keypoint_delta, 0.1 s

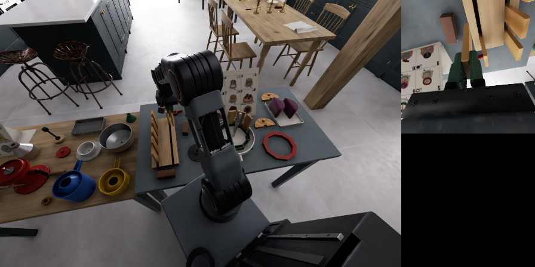R -155 549 537, 0 100 0, -100 0 -10, 9. Base. Camera 1522, 0 82 57, 100 0 0

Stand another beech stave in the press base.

R545475499491500495509500502
